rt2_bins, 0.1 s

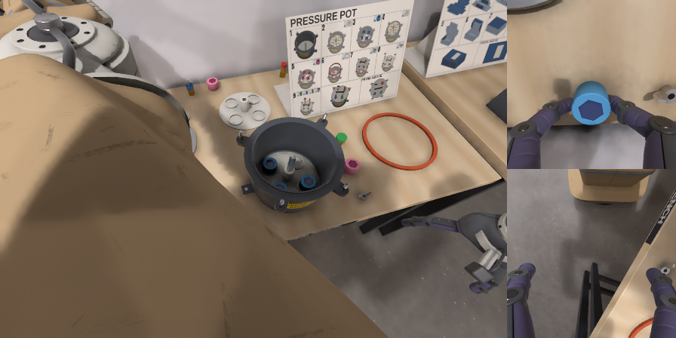R 398 -93 128, 0 0 -100, 0 100 0, 126, tips 0 -74 146, 0 74 147. L 57 804 25, 3 10 -99, -94 34 0, 36, tips 0 26 146, 0 -26 146. Base. Head 55 60. Camera 58 59 580, 29 41 -87, 82 -57 0

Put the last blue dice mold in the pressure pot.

0 128 128 128 128 128 128 0 128 128 128 128 128 128 128 127 135 128 128 128 213 128 128 128 128 128 128 128 128 128 128 128
